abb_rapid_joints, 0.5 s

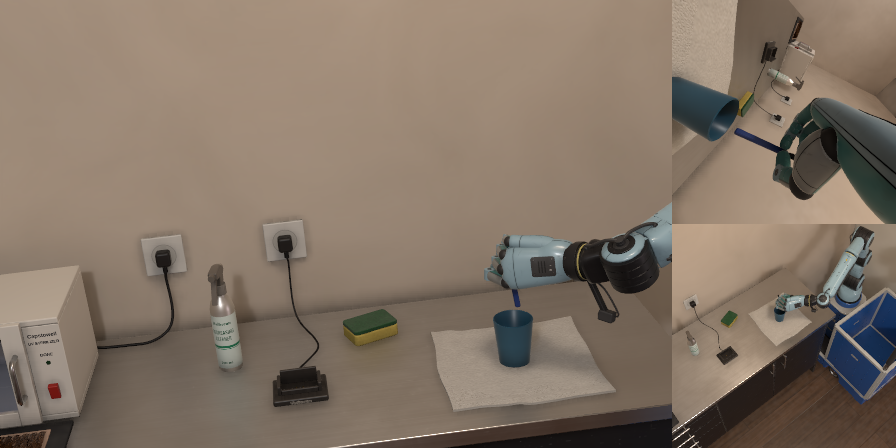R joints -107 3 11 100 -92 60 30, 300 655 193, 97 13 -22, -13 99 0, 0, tips 21 42 127, 23 65 130, 8 54 75, -12 51 67, -26 50 61. Camera -1280 1008 921, 93 -3 -36, -7 -99 -10
MoveAbsJ [-106.7,3.3,11.1,99.8,-92.2,60.2,29.8], vmax, fine, tool0;
g_MoveTo 0.0;
Set_thumb [20.7,42.1,127.4];
Set_index [22.7,64.8,130.3];
Set_middle [7.8,53.7,74.7];
Set_ring [-11.8,51.0,66.6];
Set_little [-26.1,49.6,60.8];

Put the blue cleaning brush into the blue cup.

MoveAbsJ [-105.0,3.5,11.4,99.7,-84.6,54.4,31.6], vmax, fine, tool0;
Set_thumb [21.7,50.9,123.4];
Set_index [24.1,55.8,125.1];
Set_middle [7.8,53.3,75.0];
Set_ring [-11.9,51.3,66.3];
Set_little [-25.4,49.2,60.8];
